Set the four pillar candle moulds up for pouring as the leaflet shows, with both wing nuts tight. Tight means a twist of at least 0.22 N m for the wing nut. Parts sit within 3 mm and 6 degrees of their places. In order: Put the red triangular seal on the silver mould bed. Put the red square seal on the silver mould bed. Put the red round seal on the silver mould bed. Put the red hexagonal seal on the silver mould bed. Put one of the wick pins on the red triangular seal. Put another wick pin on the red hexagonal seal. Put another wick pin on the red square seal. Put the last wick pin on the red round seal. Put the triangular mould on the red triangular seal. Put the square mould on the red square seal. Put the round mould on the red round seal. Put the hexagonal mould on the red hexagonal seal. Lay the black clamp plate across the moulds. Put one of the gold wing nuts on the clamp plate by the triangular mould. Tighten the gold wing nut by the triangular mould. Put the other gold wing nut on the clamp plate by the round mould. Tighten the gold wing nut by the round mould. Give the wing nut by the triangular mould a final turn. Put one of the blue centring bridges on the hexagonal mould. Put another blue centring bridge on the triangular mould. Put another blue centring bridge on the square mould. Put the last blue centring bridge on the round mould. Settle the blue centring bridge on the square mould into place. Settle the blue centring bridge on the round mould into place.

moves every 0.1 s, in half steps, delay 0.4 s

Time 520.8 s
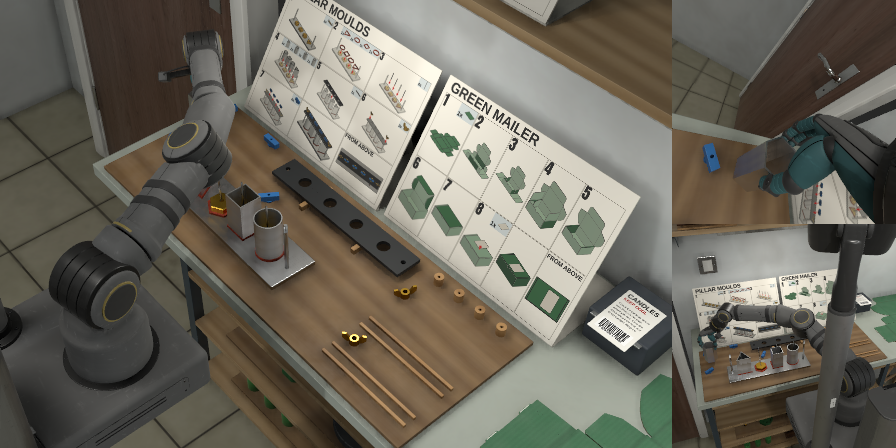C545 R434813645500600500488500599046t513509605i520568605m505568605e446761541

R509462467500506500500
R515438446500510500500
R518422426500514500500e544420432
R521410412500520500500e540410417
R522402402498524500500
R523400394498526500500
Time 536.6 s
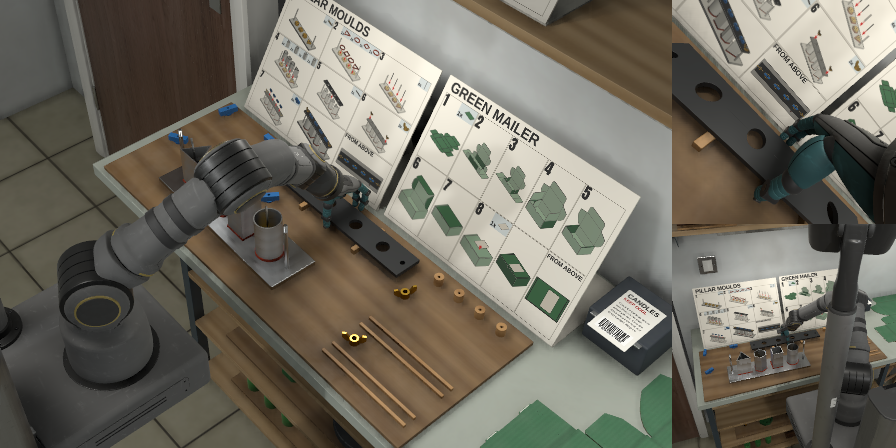C545 R504833582500600500576500565064t512500605i520575605m506577606e464739504

Rt500498500i500501500m500495500
Rt500504500i500497500m500498499
Rt501516500i499490500m500493499
Rt502528497i499485498m500489497
R500498500t502530496i499486498m499487497
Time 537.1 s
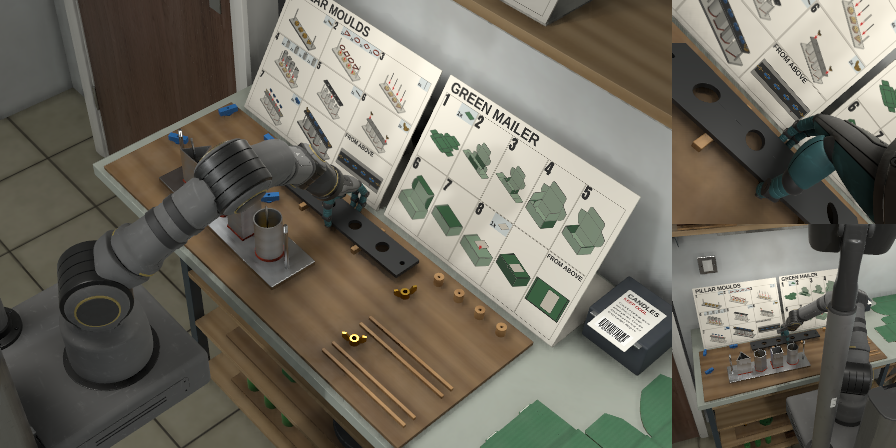C545 R504833582500600500576500565057t512502605i520572605m506570606e464739504

R500496500t502530496i499485498m499486497
R500492500
R500486500e501496492
R500478500e500494490
R500472500
R500468500
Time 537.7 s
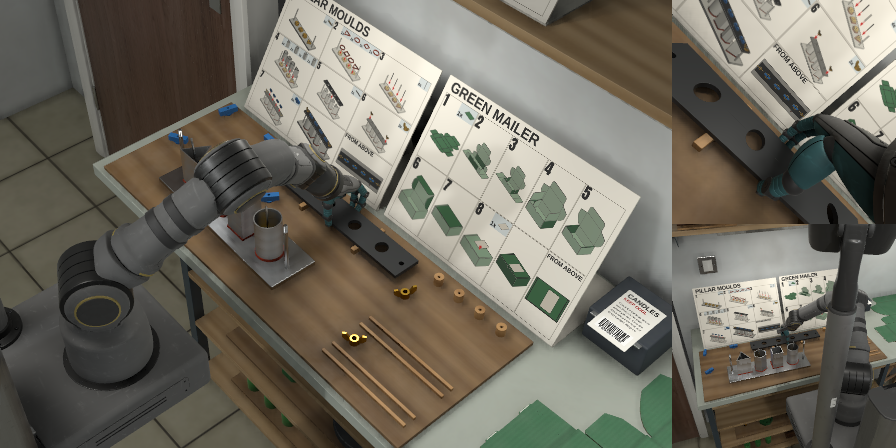C545 R504833582500600500576500565052t513504605i520569605m505569605e463739504

R500466498
R500468498
R500478498
hold
hold
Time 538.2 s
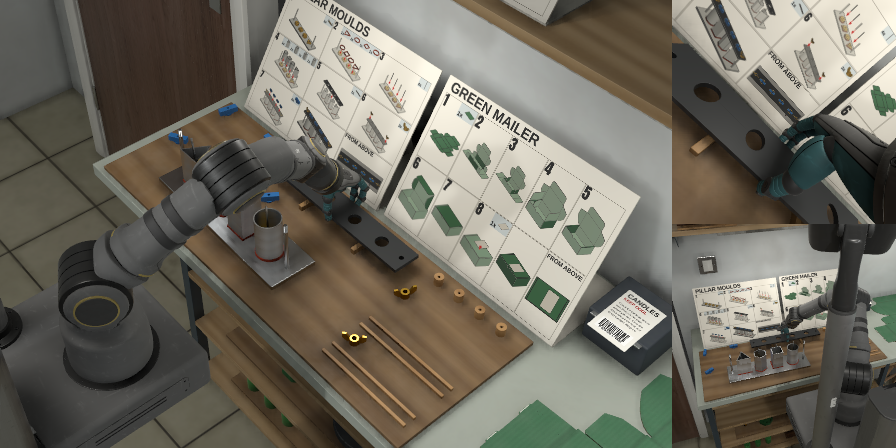C545 R504828582500600500576500565052t513504605i520569605m505569605e463737502

hold
hold
R484482499t501529496
R464464500
R437438500
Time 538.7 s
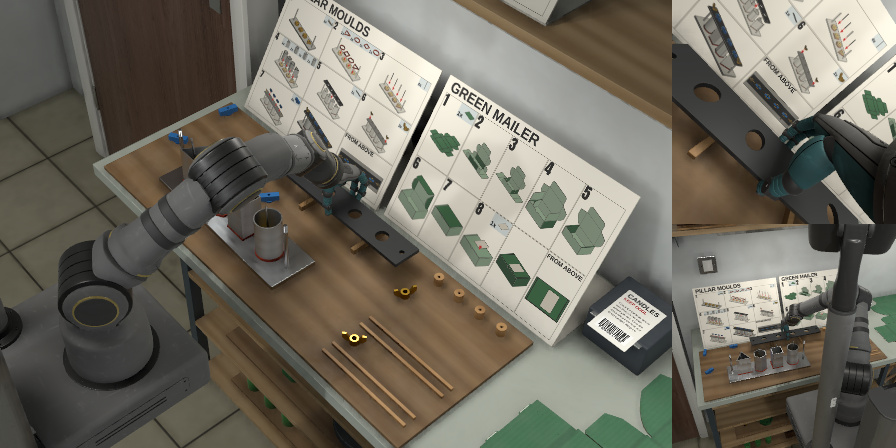C545 R504825582500600500576500565052t513504605i520569605m505569605e462736501

R417422499
R403408498
R395402497500502500500e422432471
R389398496
R387398496
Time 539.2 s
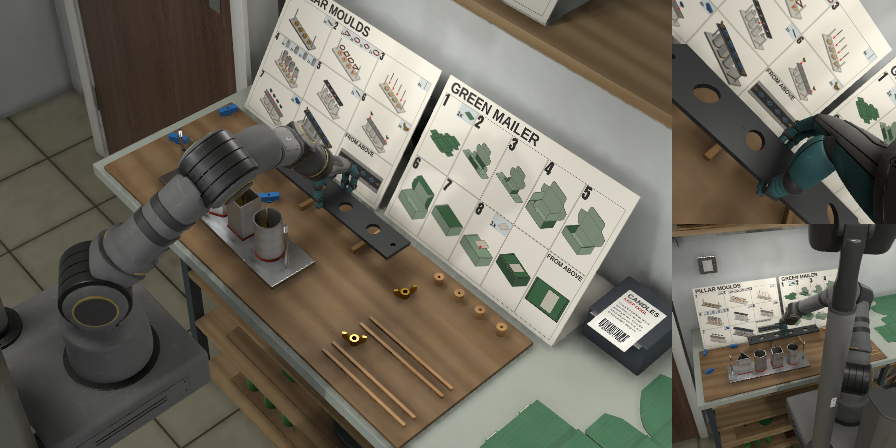C545 R496818582500600500576500565052t512504605i520569605m505569605e457729500

R379408496
R375428498
R377470498
R387510498
R413538498
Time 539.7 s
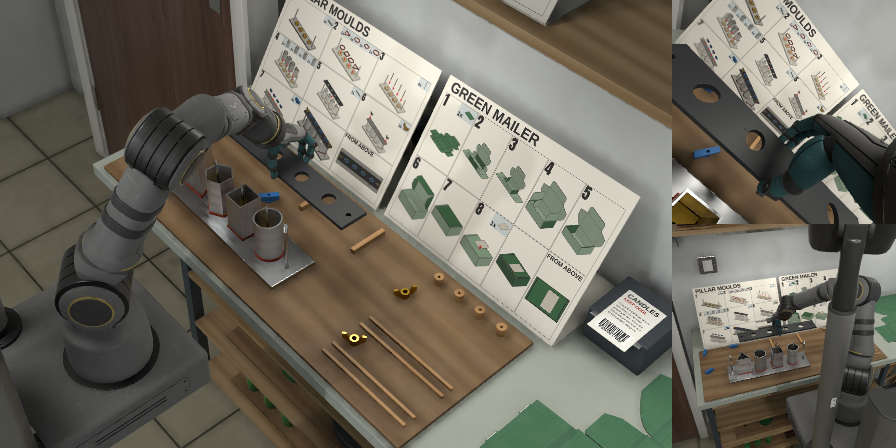C545 R475798582500600501577499564052t512504605i520569605m505569605e439716494

R442546496
R468534497
R486520498
hold
R500502500
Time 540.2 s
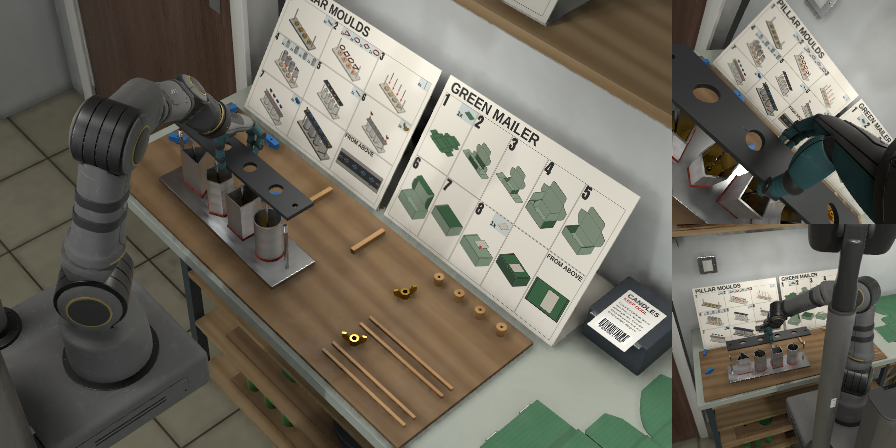C545 R455799581500600500577500564052t512504605i520569605m505569605e426712495

hold
hold
R502502500502502500500
R502506500502504500500
R502510500
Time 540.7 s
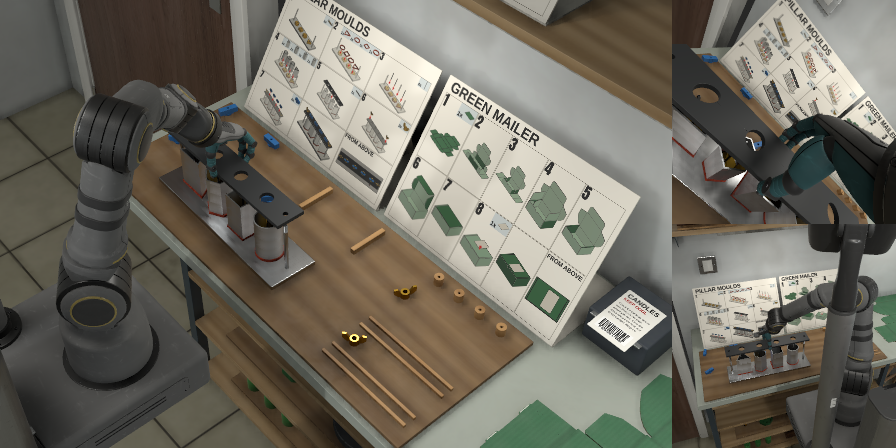C545 R453801581500600500577500564052t512504605i520569605m505569605e427712496

R502510500
R502508498
R502508498
R502506498
R502506498
R502504498
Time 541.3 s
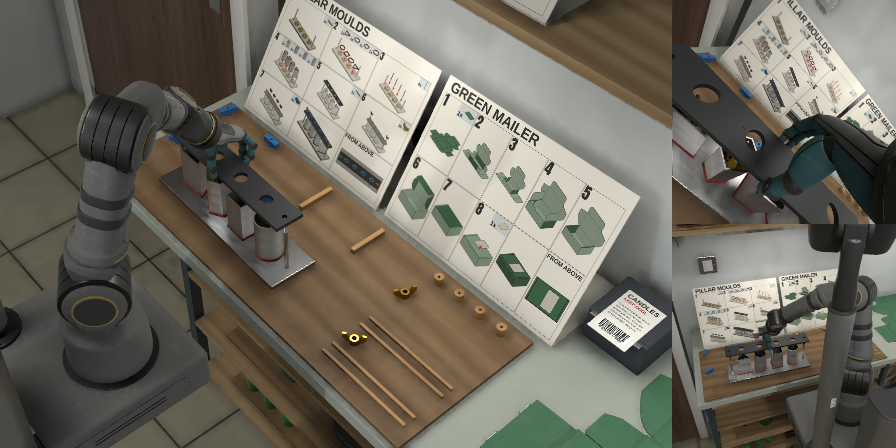C545 R453803581500600501578500563052t512504605i520569605m505569605e429713497

hold
hold
hold
hold
hold
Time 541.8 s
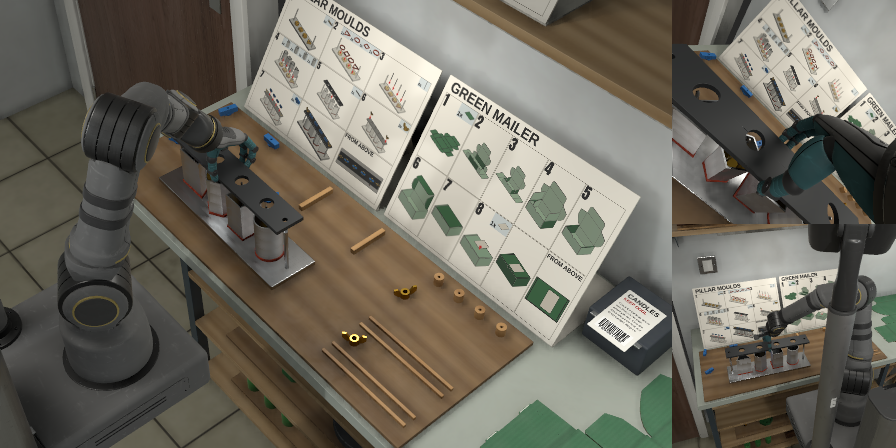C545 R453805581500600501578499563052t512504605i520569605m505569605e429713498

R500500498
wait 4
R502500500
R502502500
R502504500500498500500
hold
R500504498
R500504498
R502506498
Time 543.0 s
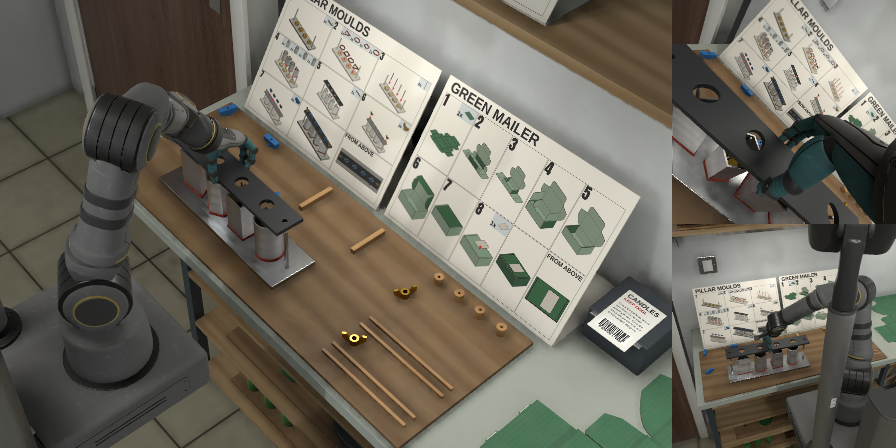C545 R453805581500600501578500563052t512504605i520569605m505569605e430713498

R502508500
R502508500
R502510500
R500512500
R500512498
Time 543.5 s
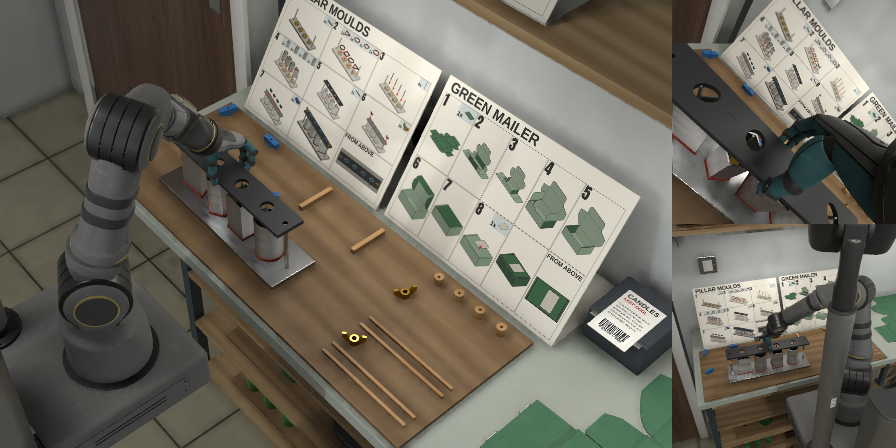C545 R453806581500600501577499563052t512504605i520569605m505569605e431714498

R502514498
R502514498t500529496i498485498m501486497
R502514500
R500512500
R502508500e514506502
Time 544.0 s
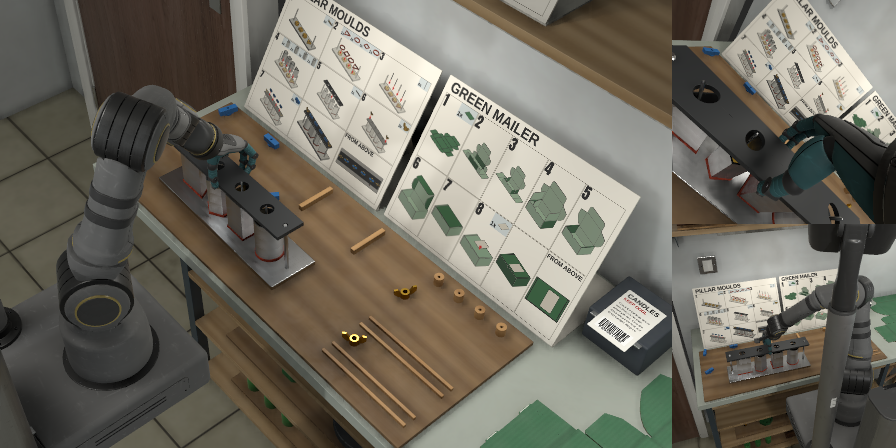C545 R453809581500600501577499563052t512504605i520569605m505569605e432715500

R502506498
R502506498
R502498500
hold
hold
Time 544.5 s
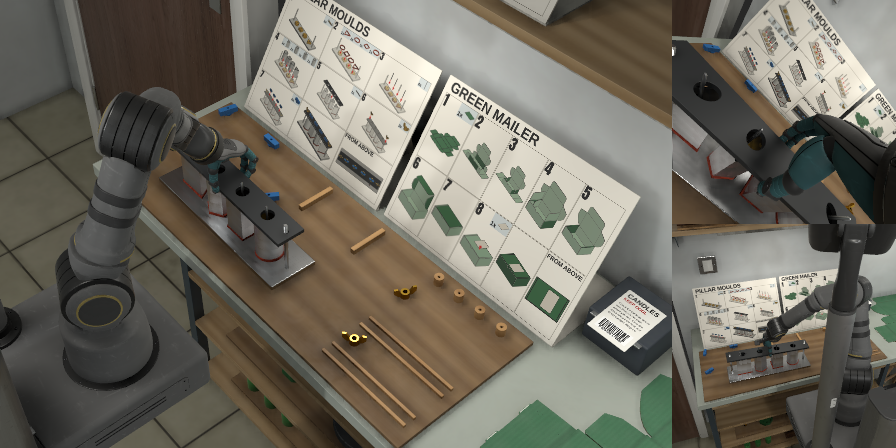C545 R453811581500600501577499563052t512504605i520569605m506569605e435715500

hold
hold
hold
R500498498
R500500498t502529496m499486497
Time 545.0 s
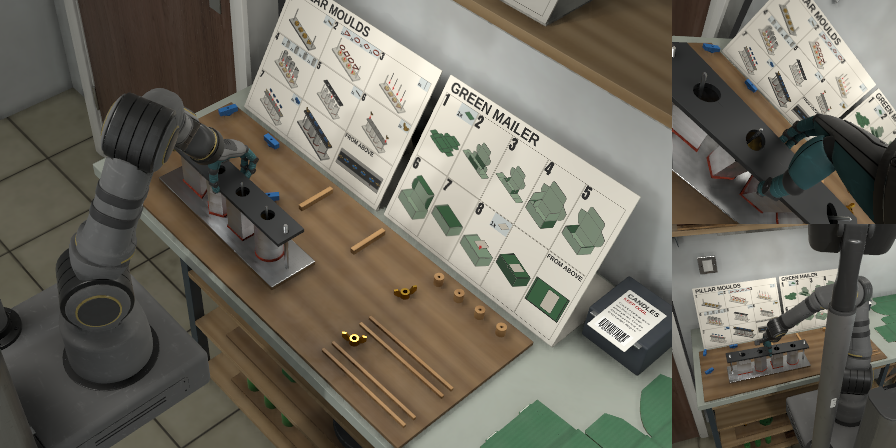C545 R453811581500600501578499563052t512504605i520569605m506569605e435716500

R500500498498500500500
R500502498
R500502498
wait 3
R502500500t501515499i500492499m500493499
Rt500499500i500499500m500499500
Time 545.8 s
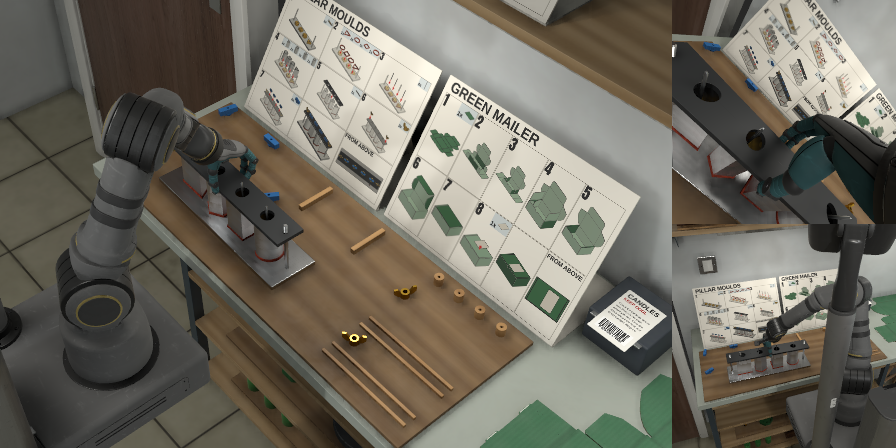C545 R453811581500600500578500563052t512504605i520569605m506569605e435716501

Ri500501500m500501500
R500500498t500499500i500502500m500502500
R500500498t500499500i500502500m500502500
Rt500498500i500503500m500503500
Rt500493500i500511500m500511500
Rt500494500i500510500m500510500
Rt500497500i500507500
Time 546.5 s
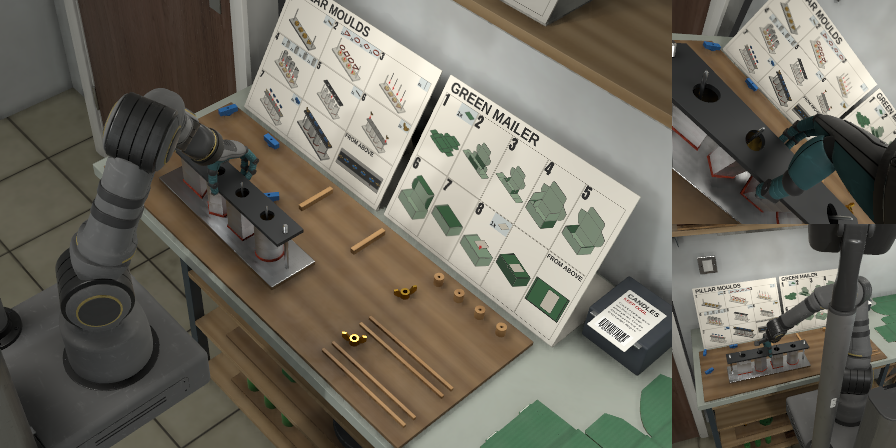C545 R453812581500600500578500563057t512502605i520571605m506571605e435716501

Rt501501500
R502498500
R502494500
R502490500
R502484500
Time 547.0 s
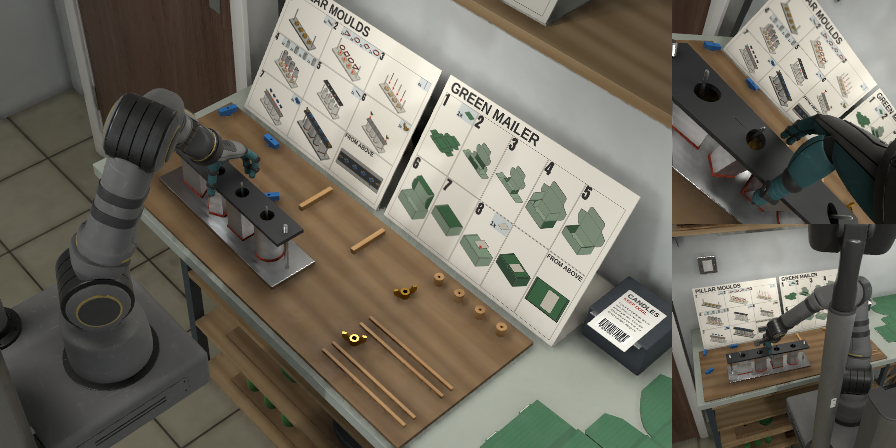C545 R453812581500600500578500563073t512496605i520582605m506582606e435716501

R500476498
R500468498
R502470498
R502478500
hold
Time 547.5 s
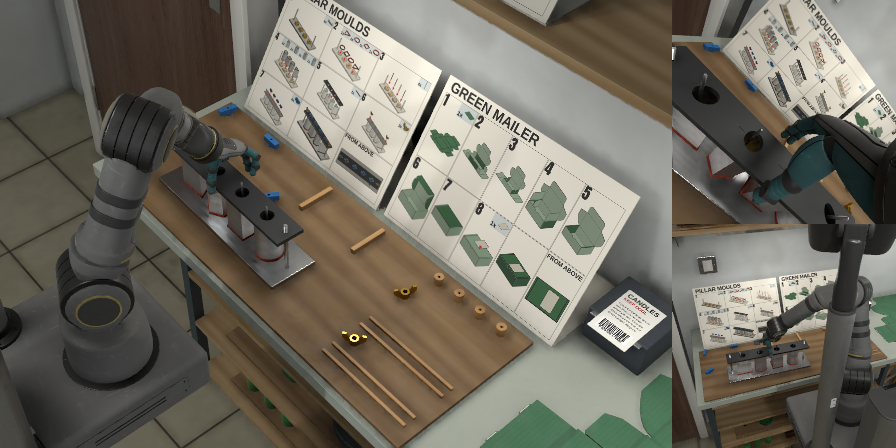C545 R453810581500600500578500563072t513497605i520582605m506582606e434715500

hold
hold
hold
hold
Rt500499500i499501500m499495499
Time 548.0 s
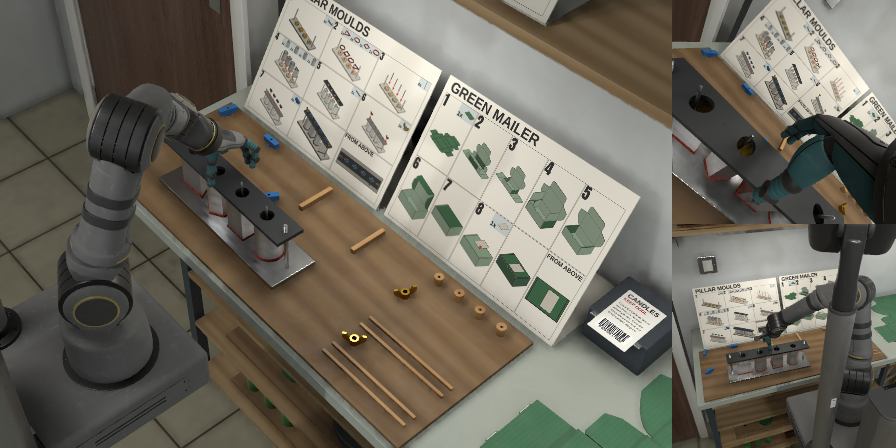C545 R453806581500600500578500563072t513497605i520582605m506582606e431714498

Rt500497500i497503500m498477493
Rt500494499i495506499m499460476
Rt500494498i494506498m500462462
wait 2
Rm500498494
Rt500499500m500500495
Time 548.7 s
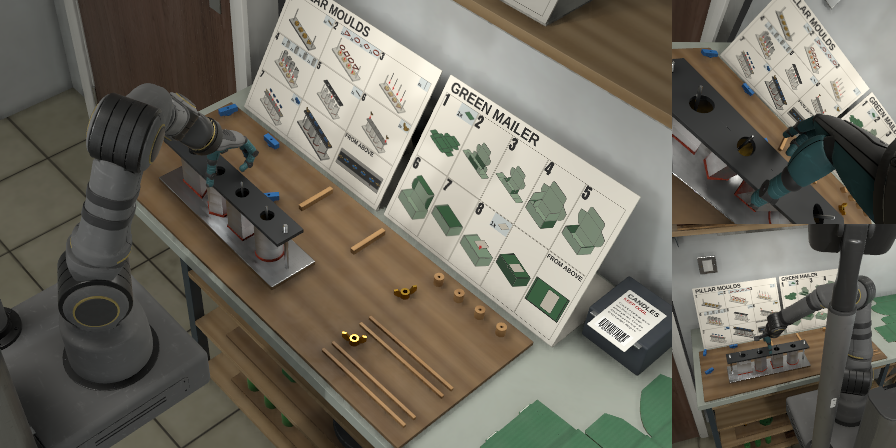C545 R453806581500600500578500563061t513492604i515588604m504544584e431714498

hold
hold
hold
hold
hold
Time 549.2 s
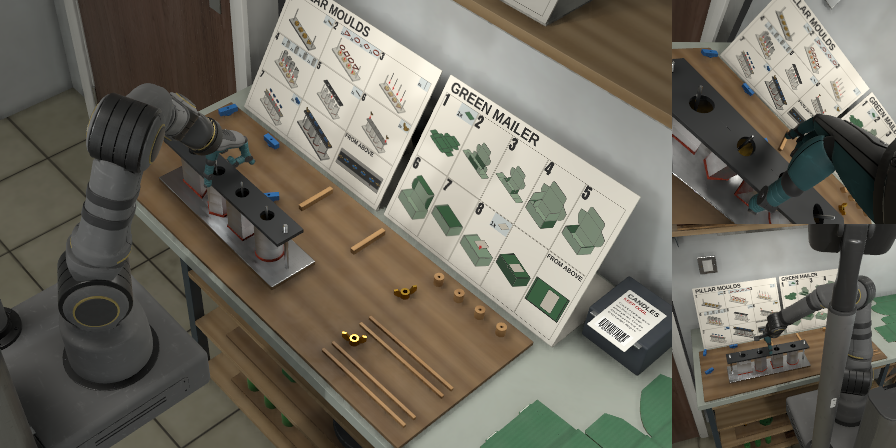C545 R453806581500600500578500563060t513489603i513587605m505537563e431714498

R509478497500498500500t500509502i500496501
R521458493500496500500t500515502i500490501
R551442484500488500500t500516501i500488500
R579444475500478500500t500512500
R607466465500466500500t500509499i500493499
R625492458502458498500t500511500i500490500
R630512450502452498500t500512500i500487500
R628524448502450498500t500504500i500496500
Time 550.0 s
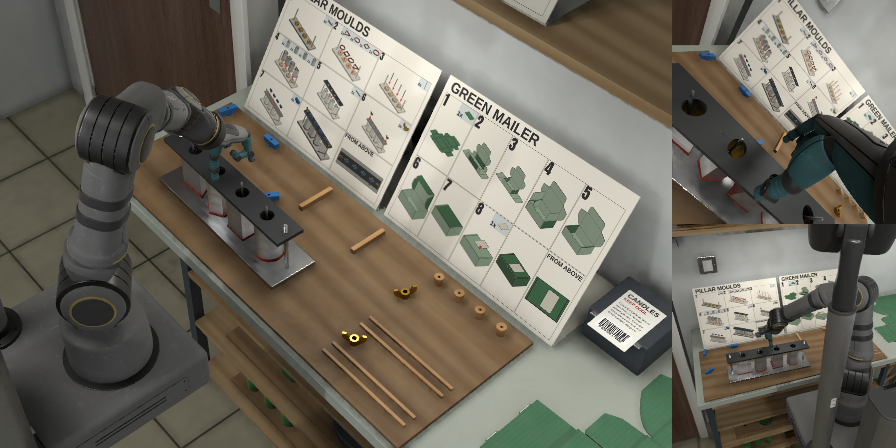C545 R457800580500600500575500566039t513504605i513575606m505537562e425712494

R621532445500448498500t501516497i501485497m500500498e653590397
R615538444500448498500t500501500i500497500m501500500
R609542441500448498500t500505499i500494499
R607542439500448500500t501516495i502483495m500500499
R603544438500448500500t499498501i499502501m500500501
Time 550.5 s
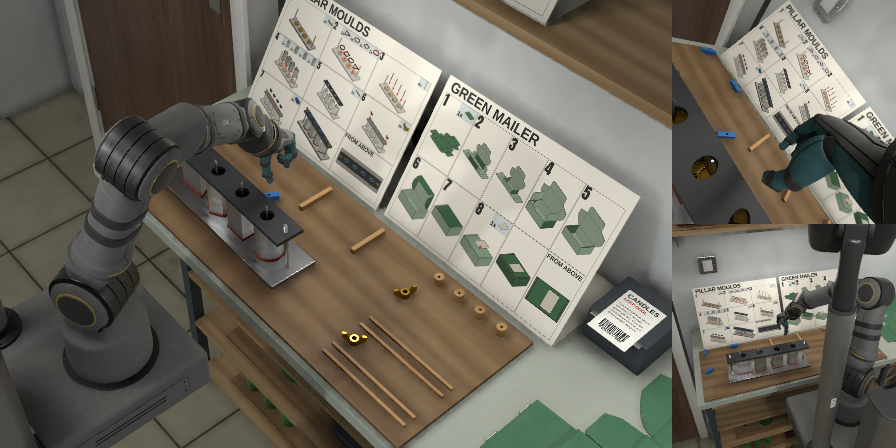C545 R480799571500600500553500585021t513516605i513563605m505537562e445719481

R602546434500448500500
R603548430500448500500m500500501
R604548424500448500500
R605550418500448500500
R603554414500450500500e531596519
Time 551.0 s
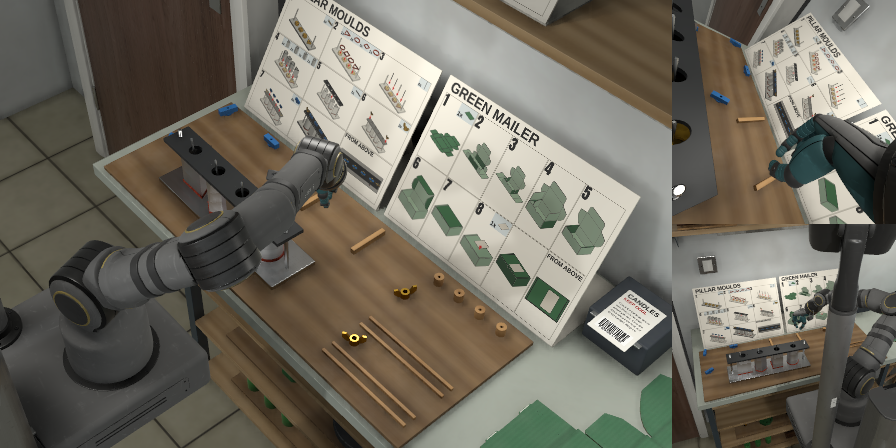C545 R501807560500600500521500598004t513527603i514551604m506537562e466745464

R593560416500456500500e526584529
R582564422500464498500e519572532
R558566441500476498500
R539560462498486498500
R520542479
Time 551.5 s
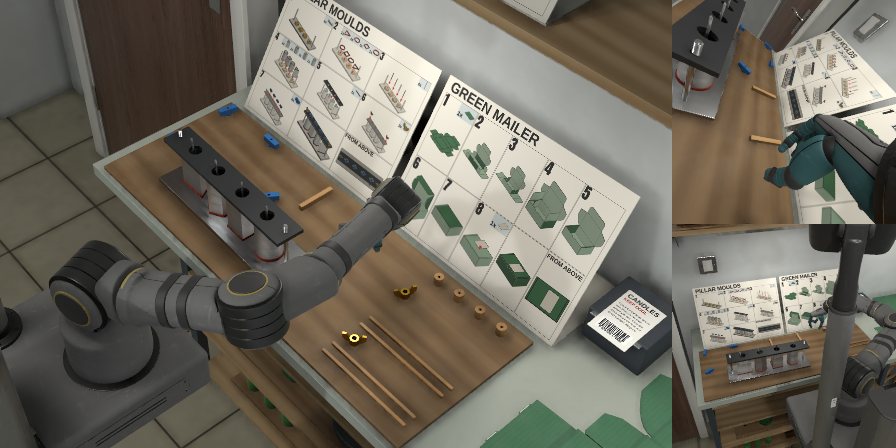C545 R522816544499600501487499599016t512519605i513559606m506537562e473766464

R510524491498496500500
hold
hold
hold
hold
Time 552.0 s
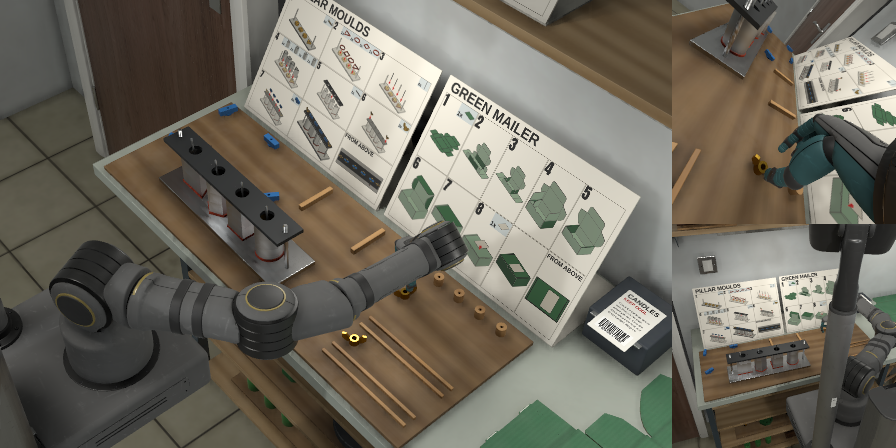C545 R531828535500600501473499596016t512519605i513559606m506537562e476774469

R498506502500502498500
R497514504
R497524504
R497530504
R500528502
R500522502
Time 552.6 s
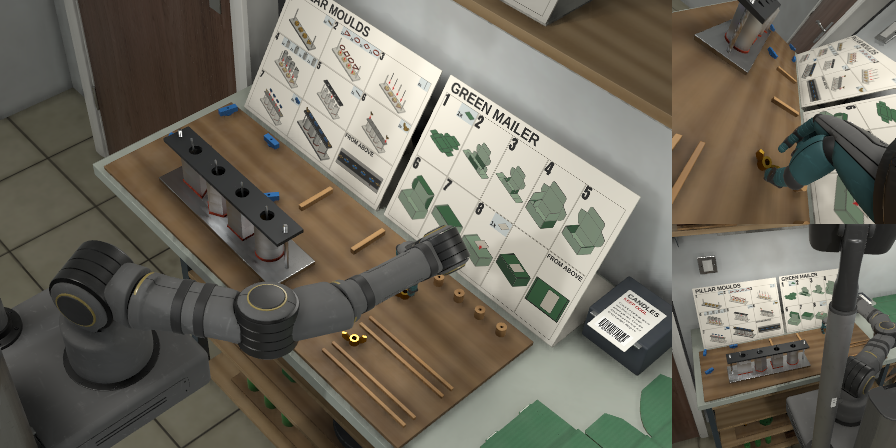C545 R531829535500600500473500596016t512519605i513559606m506537562e476775469

R500514500
R500508500
hold
hold
hold
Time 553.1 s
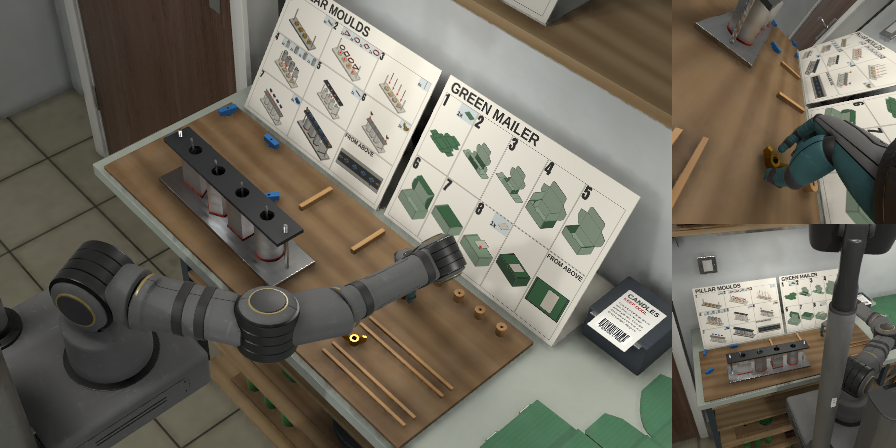C545 R531834535500600500473500596016t512519605i513559606m506537562e476777469

Rt501505500i500496500
Rt500507500i500493500
hold
Rt500506500i500493500
Rt500506500i501493500
Rt501502499i501497499
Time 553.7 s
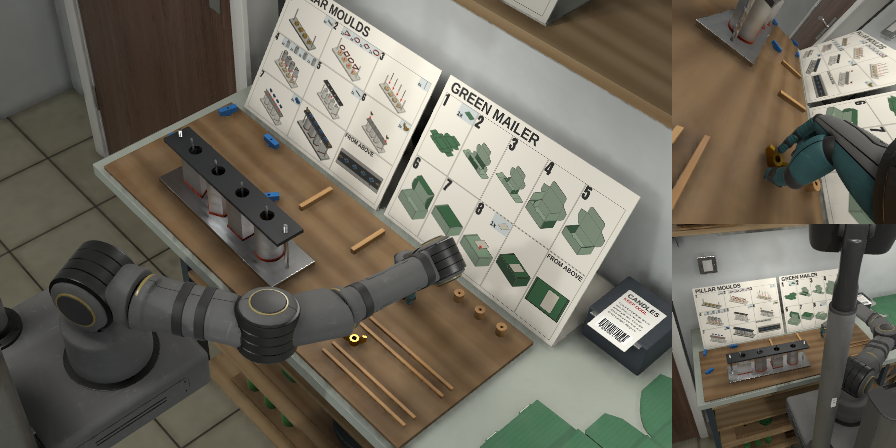C545 R531835535500600500473500596011t513523605i513556606m506537562e476777469

Rt501506498i501493498m500500499
Rt501509496i501490496m500500497
Rt501510497i501491497
Rt501510497i502490497m500500497
Rt500509498i501492498m500500497
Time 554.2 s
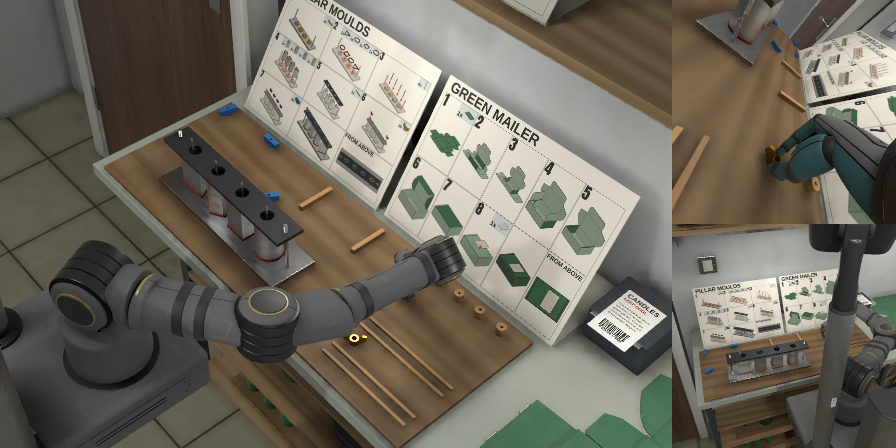C545 R531835535500600500473500596006t513526605i513551606m506537562e476777469

R500496500t500506499i501495499
R500492500m500500497
R500486500
R500480500m500500499
R500476500
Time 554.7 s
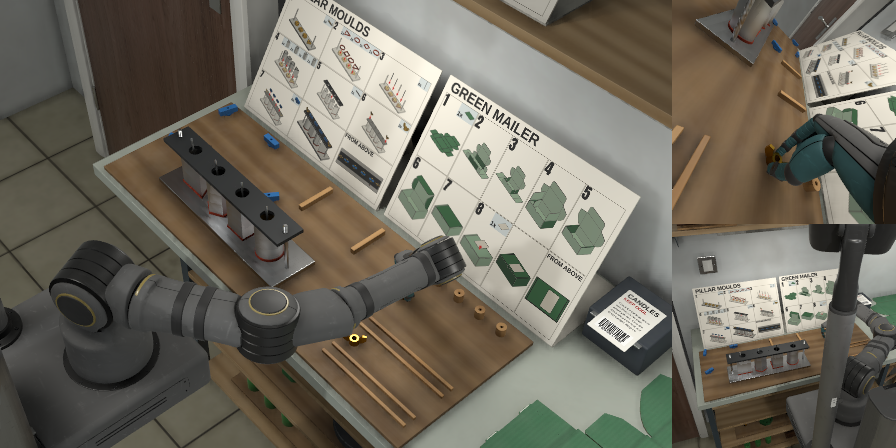C545 R531835535500600500473500596005t512527605i513551606m506537558e476777469

R500474500
R500472500
R500474500
R500480500
hold
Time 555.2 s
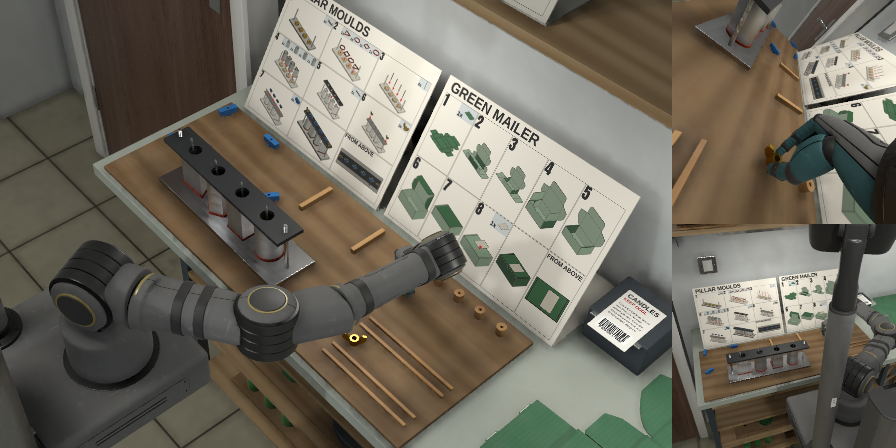C545 R531831535501600501473500596005t512526605i513551606m506537556e476775468

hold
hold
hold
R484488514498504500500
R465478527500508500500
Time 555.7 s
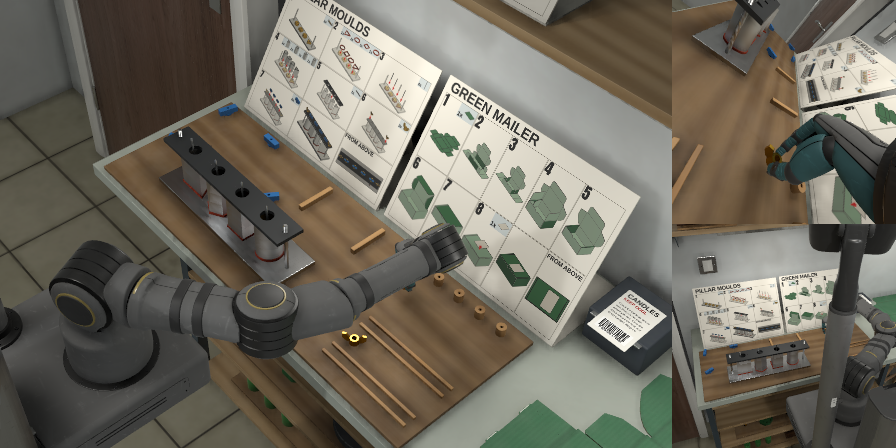C545 R531828535500600500473500596005t512526605i513551606m506537556e475773468

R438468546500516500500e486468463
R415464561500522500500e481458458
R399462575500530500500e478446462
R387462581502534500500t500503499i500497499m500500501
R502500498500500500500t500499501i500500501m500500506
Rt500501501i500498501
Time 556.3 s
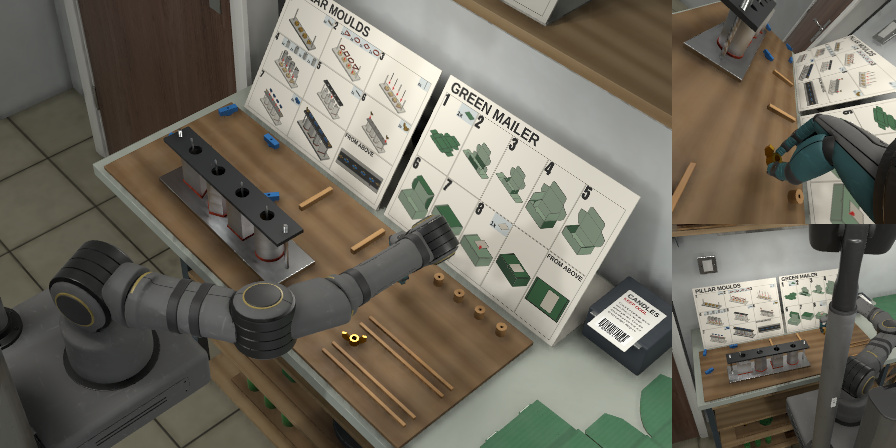C545 R525824539501600500478500598000t513530604i514548605m506537556e474769464

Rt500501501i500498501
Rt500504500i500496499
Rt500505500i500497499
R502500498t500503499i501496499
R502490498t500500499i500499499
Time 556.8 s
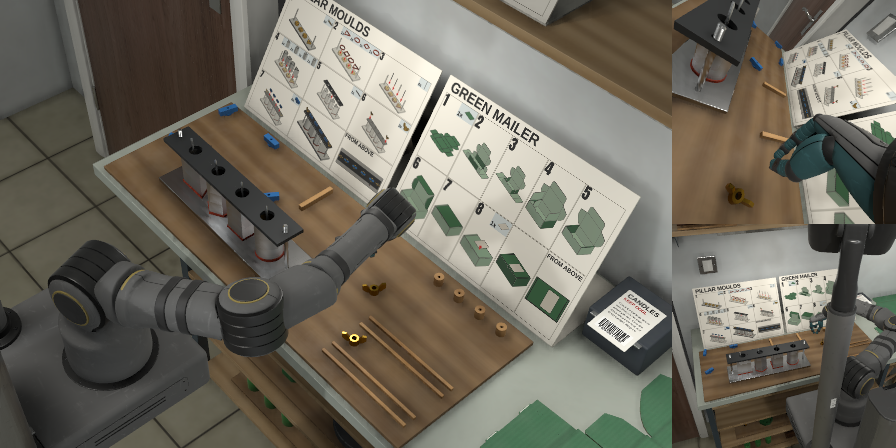C545 R519822545501600499486501599000t513532604i514545606m506537561e473766462

R502478500t500492500i499506501
R500464500t500487500i499514500
R500458500t500487500i499517500
R500466500
R500478500
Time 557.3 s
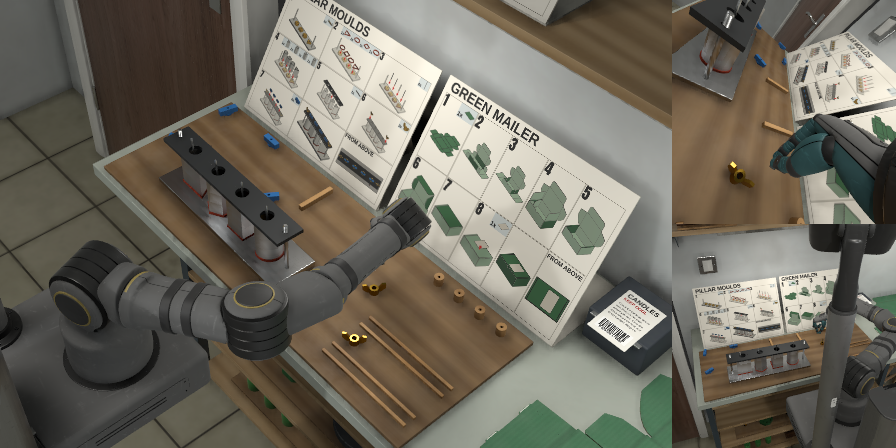C545 R520822543501600500484501599000t513533604i514543605m506537562e473766462

hold
hold
hold
hold
R497516493
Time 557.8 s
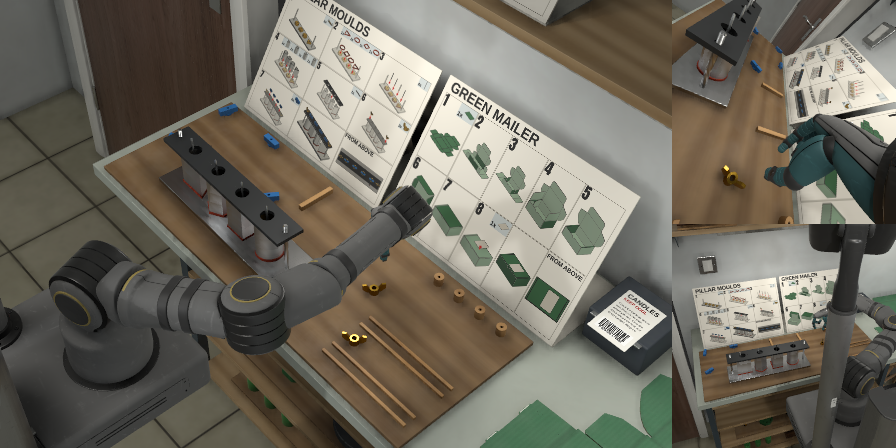C545 R520816543501600499484501599016t513519604i513559605m506537562e472763462

R494532485500502500500
R490550476500504502500
R489560470502506502500
R489558470e491526470
R490550476502504502500e492528474
R492534485
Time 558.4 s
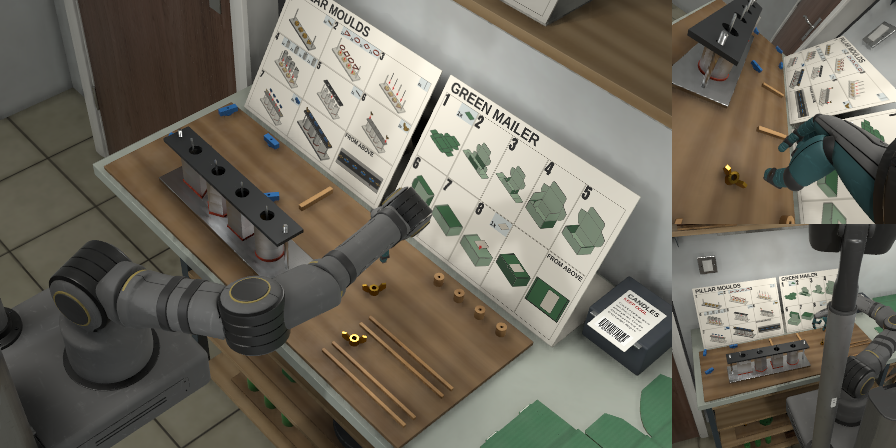C545 R520818542501600499484501599017t513519604i513560605m506537562e472764461

R497518491500502500500
hold
hold
hold
hold
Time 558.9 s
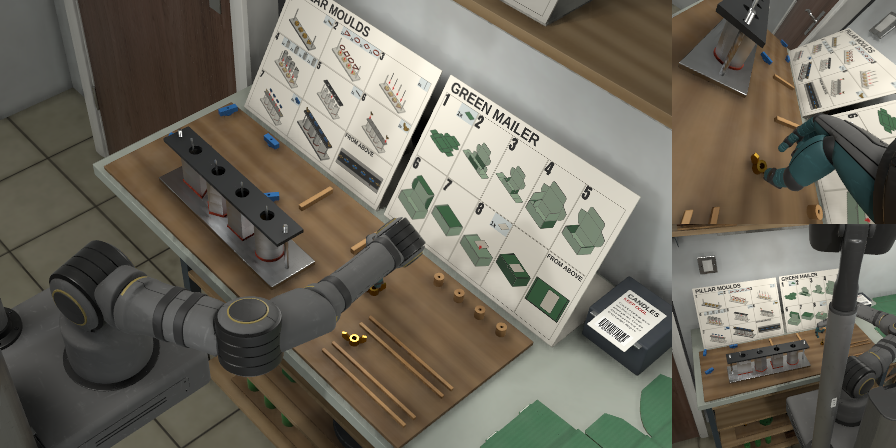C545 R518828537500600500487500599017t513519604i513560605m506537562e470769456

R500508502500502500500
R498518502500504500500
R498528502
R500532500
R500528500
R500522500
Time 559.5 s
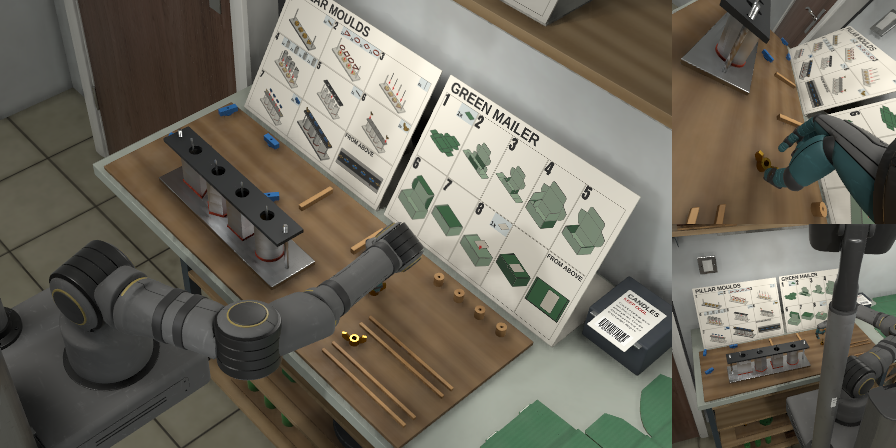C545 R517829537500600500488500599017t513519604i513560605m506537562e470769456

hold
R500508500
hold
hold
hold
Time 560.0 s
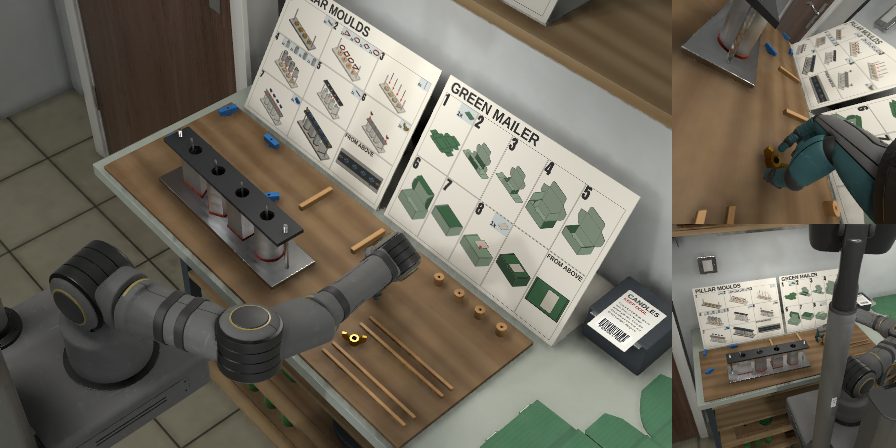C545 R517834537500600500489500599017t513519604i513560605m506537562e470771456

Rt500503500i500497500
Rt500506500i500495500
Ri500495500
Rt500505500i500495500
Rt500504500i500495500
Rt500504500i500495500
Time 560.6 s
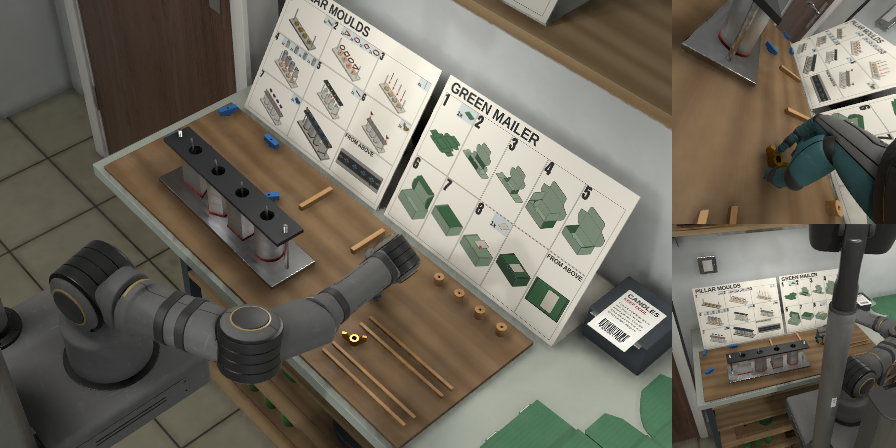C545 R517835537500600500489500599014t513521604i513558605m506537562e470771456

Rt500504500i500494500
Rt500503499i500496499
Rt500507498i501492497m500500498
Rt501508497m500500497
Rt501510497i502491497
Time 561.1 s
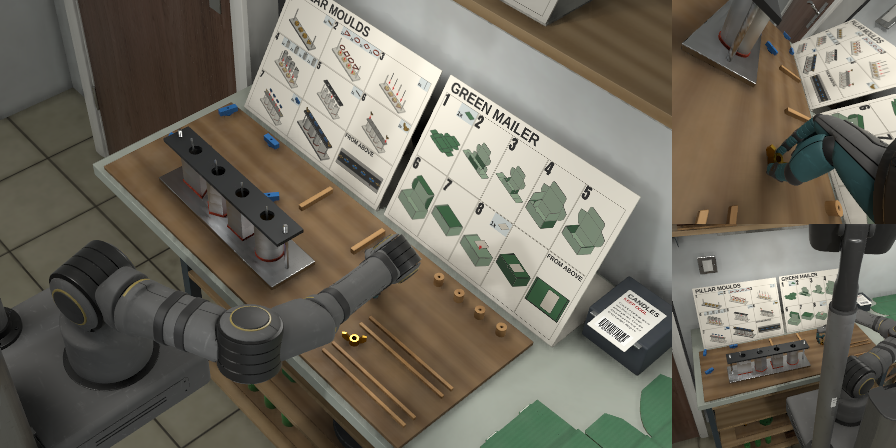C545 R517835537500600500489500599006t513526605i513552606m506537562e470771456

Rm500500497
Rt500507498i501493498
R500496502t500505499i500495499m500500497
R500492500
R500486500
R500480500
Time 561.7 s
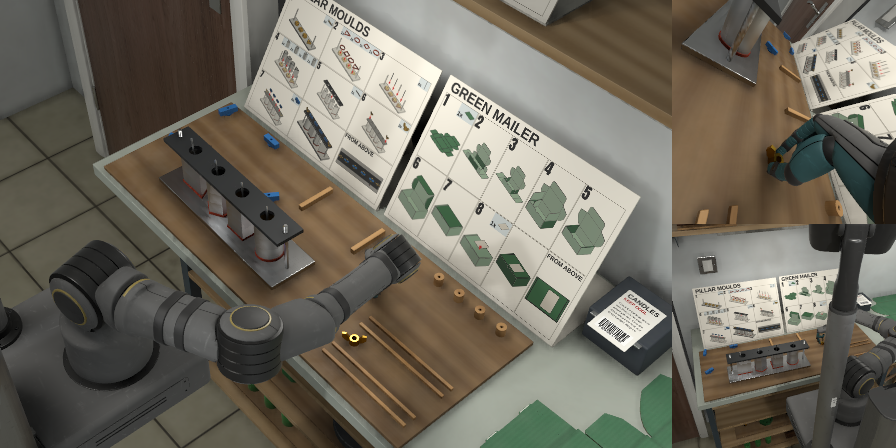C545 R517835537500600500489500599005t513527604i514551605m506537558e470771456

R500476500
R500474502
R502472500m500500501
R502474500
R500480500
